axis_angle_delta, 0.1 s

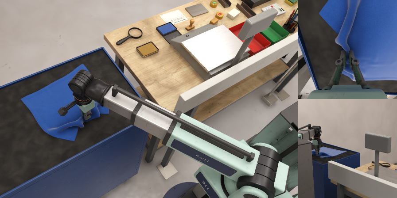R 394 -565 107, 1 0 -100, 17 -99 0, 7. Base. Camera 580 -17 1117, -38 -40 -83, -83 54 12

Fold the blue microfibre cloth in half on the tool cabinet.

position: 0.1 -0.3 -0.6; rotation: -0.42 0.91 -0.02 0.4; gripper: 0.6
base: 0.0 0.0 0.0
